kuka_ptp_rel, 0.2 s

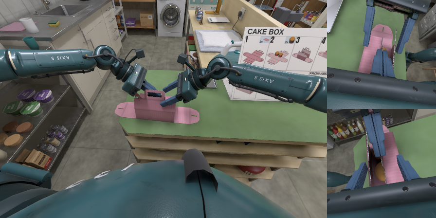R joints 82 26 -91 92 -67 43 -42, 462 81 981, -4 77 -64, 100 7 2, 66. L joints 91 57 -103 104 -49 44 -60, 461 114 988, 6 -77 -64, -100 -7 0, 0. Torso joints 405. Base. Head 12 49. Camera 105 15 1329, 64 13 -76, 20 -98 0

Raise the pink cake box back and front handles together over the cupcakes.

R: PTP_REL {A1 0.02, A2 -0.16, A3 0.03, A4 -0.33, A5 0.37, A6 0.50, A7 -0.01}
R: GRIP(65.5)
L: PTP_REL {A1 0.02, A2 0.03, A3 -0.01, A4 0.06, A5 -0.02, A6 -0.02, A7 0.02}
L: GRIP(0.1)
